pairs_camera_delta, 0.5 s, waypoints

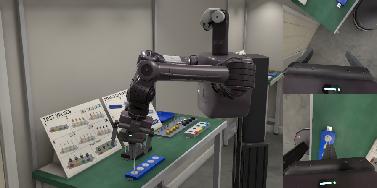R -37 279 1581, 2 97 23, -96 -5 29, 1. L -42 185 1244, -23 92 33, 97 23 3, 110. Base. Camera 1519, -2 -97 -22

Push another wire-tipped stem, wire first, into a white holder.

R: position x=+0 y=+2 z=+1 rotation rx=-0.1 ry=+0.0 rz=+0.1 grip=-1 | L: position x=+0 y=+0 z=+0 rotation rx=-0.1 ry=+0.0 rz=+0.0
